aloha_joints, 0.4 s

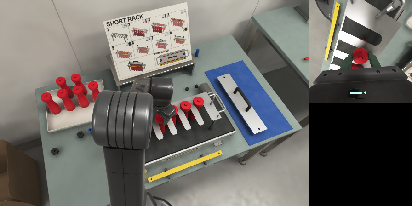R joints 35 33 96 0 51 35, 383 -308 228, 0 0 -100, 94 35 -1, 48. Torso joints 467. Base. Camera 40 -63 1082, 42 -26 -87, -51 -86 1
[0.611, 0.572, 1.675, -0.008, 0.895, 0.612, 0.43, 0.467, 0.000, 0.000, 0.000]

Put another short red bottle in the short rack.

[0.596, 0.606, 1.627, 0.000, 0.907, 0.622, 0.35, 0.467, 0.000, 0.000, 0.000]
